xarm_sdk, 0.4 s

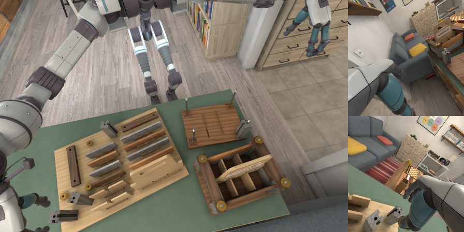R 941 -604 923, -1 0 -100, 98 -18 -1, 53, tips 22 21 153, 34 95 155, 9 95 155. L 679 499 1046, 0 1 -100, -100 -1 0, 119, tips 21 14 152, 30 -130 154, 6 -130 154. Camera 1088 -155 1523, -49 11 -86, 34 94 -7
right.set_servo_cartesian([940.9, -604.0, 923.5, -179.4, 0.3, 79.9])
right.set_gripper_position(381)
right.move_thumb(21.6, 21.5, 153.2)
right.move_index(33.6, 95.0, 154.7)
right.move_middle(8.7, 95.4, 154.6)
left.set_servo_cartesian([679.4, 498.7, 1046.0, -179.9, 0.4, -89.7])
left.set_gripper_position(850)
left.move_thumb(21.4, 13.5, 151.9)
left.move_index(29.9, -129.6, 153.6)
left.move_middle(5.8, -130.1, 154.5)

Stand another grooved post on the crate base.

right.set_servo_cartesian([940.7, -604.3, 899.4, -179.5, 0.2, 79.9])
right.set_gripper_position(383)
right.move_thumb(21.6, 21.3, 153.2)
right.move_index(33.6, 94.7, 154.8)
right.move_middle(8.7, 95.5, 154.6)
left.set_servo_cartesian([679.3, 498.7, 1046.0, -180.0, 0.4, -89.7])
